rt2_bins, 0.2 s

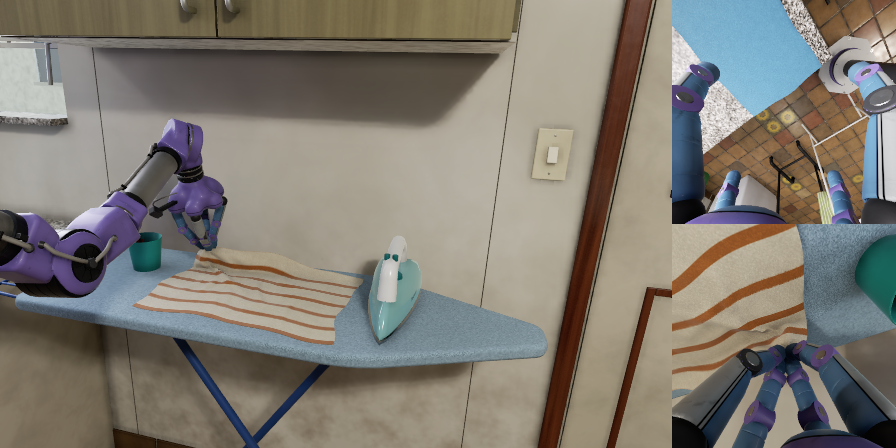R 765 -364 956, 28 -6 -96, 93 28 25, 0, tips 0 -10 181, 14 1 181, 2 8 183, -8 1 183. L 444 406 1199, 0 0 -100, 0 -100 0, 195, tips 0 110 179, 110 0 179, 0 -110 179, -110 0 179. Camera -268 -806 1345, 95 11 -30, 13 -99 3

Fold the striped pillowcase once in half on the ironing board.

0 111 130 130 136 128 100 255 128 128 128 128 128 128 128 128 128 128 128 128 128 128 128 128 128 128 0 128 128 128 128 128 128 128 128 128 128 128 128
